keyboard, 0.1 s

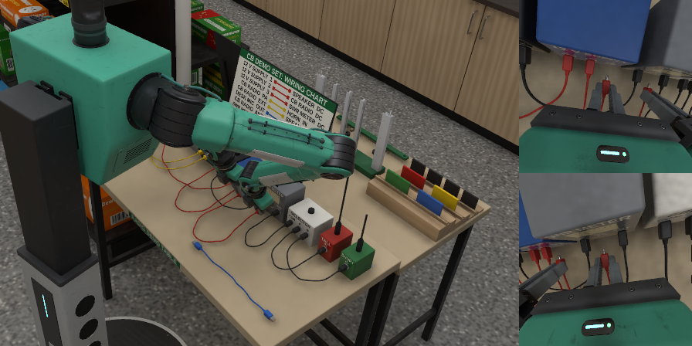R 88 1284 1496, 15 92 36, 63 19 -75, 14. L 24 1280 1577, 38 92 8, 63 -19 -75, 14. Base. Camera 1335, 4 60 80, 100 -7 0

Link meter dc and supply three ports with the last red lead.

R> d4 w2 x14 L> d3 f1 w2 x14
